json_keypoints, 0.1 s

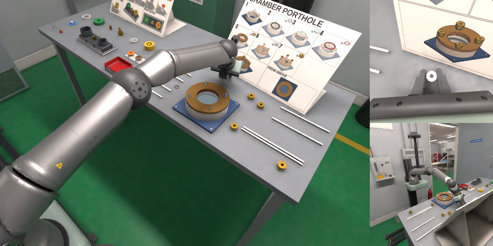R 890 46 16, 54 19 -82, 34 -94 0, 20. Base. Camera 174 -328 621, 50 41 -76, 66 -75 2
{"arm": {"points": [825.5, 23.0, 114.6, 883.4, 65.1, 16.2, 896.9, 27.6, 16.2]}, "base": [0.0, 0.0, 0.000]}

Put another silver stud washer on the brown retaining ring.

{"arm": {"points": [825.1, 23.1, 147.4, 883.3, 64.4, 49.0, 896.2, 28.7, 49.0]}}
